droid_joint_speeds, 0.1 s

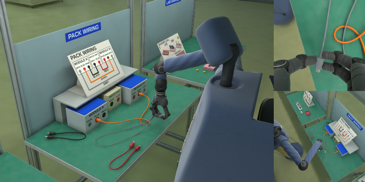R joints 98 86 -115 116 -76 -9 142, 500 -622 61, -2 -4 -100, 93 -38 0, 10, tips 0 -16 158, 15 15 159, -15 17 160. Torso joints 792. Base. Camera -49 917 1124, 38 -80 -47, -90 -43 1

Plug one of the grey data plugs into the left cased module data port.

[0.09, -0.29, 0.06, 0.08, -0.12, 0.04, -0.70, 1.00, 0.000, 0.000, 0.000, 0.000, 0.000, 0.000, 0.000, 0.000, 0.000, -0.003, 0.000, 0.000, 0.00]
